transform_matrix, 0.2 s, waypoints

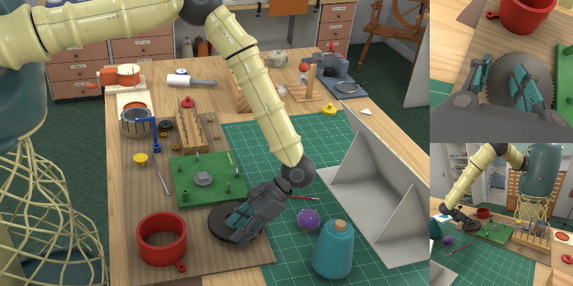R 586 -556 54, -63 11 -76, 18 98 -1, 47. Base. Camera 218 -1276 919, 31 75 -58, 92 -38 0
matrix: -0.751 0.180 -0.635 0.586 0.143 0.984 0.109 -0.556 0.644 -0.009 -0.765 0.054; gripper: 0.047
base: 0.000 0.000 0.000

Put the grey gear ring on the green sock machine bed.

matrix: -0.755 0.179 -0.631 0.587 0.135 0.984 0.118 -0.556 0.641 0.004 -0.767 0.056; gripper: 0.036
